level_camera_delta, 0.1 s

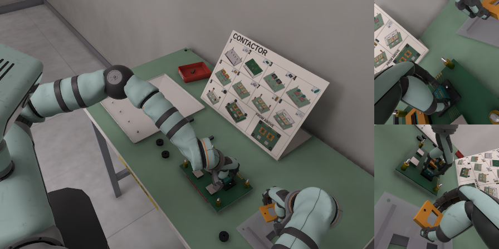R 227 716 391, 0 100 0, -28 0 96, 39, tips 12 13 104, 18 64 105, 3 65 105. L 122 749 516, 0 100 0, -83 0 -56, 14, tips 14 -21 104, 12 -58 105, 5 -38 52. Base. Camera 1647, 0 70 71, 100 0 0

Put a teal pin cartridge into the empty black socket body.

R500500500500500500485t501521495i499487498m500493498 L501502501500500500486t501485496i502516495m500500500 B500500500
